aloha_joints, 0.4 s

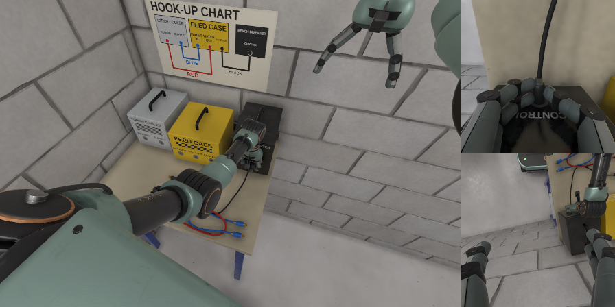R joints 110 -22 3 8 -111 -66, 620 3 1373, 0 0 -100, 0 100 0, 126, tips 0 -75 146, 12 74 147, -12 74 147. L joints 40 -2 46 -3 -81 -79, 627 217 880, 8 1 -100, -16 99 0, 10, tips 0 15 144, 12 -11 146, -12 -12 146. Torso joints 846. Base. Camera 118 37 1604, 57 31 -76, 47 -88 0
[0.691, -0.042, 0.805, -0.049, -1.419, -1.380, 0.08, 0.000, 0.015, 0.144, 0.012, -0.011, 0.146, -0.012, -0.012, 0.146, 1.914, -0.388, 0.047, 0.135, -1.936, -1.155, 1.00, 0.000, -0.075, 0.146, 0.012, 0.074, 0.147, -0.012, 0.074, 0.147, 0.846, 0.000, 0.000, 0.000]

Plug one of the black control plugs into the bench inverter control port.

[0.677, -0.042, 0.835, -0.052, -1.419, -1.380, 0.00, 0.000, -0.012, 0.131, 0.012, 0.011, 0.135, -0.012, 0.009, 0.136, 1.883, -0.387, 0.098, 0.125, -1.961, -1.153, 1.00, 0.000, -0.075, 0.146, 0.012, 0.074, 0.147, -0.012, 0.074, 0.147, 0.846, 0.000, 0.000, 0.000]
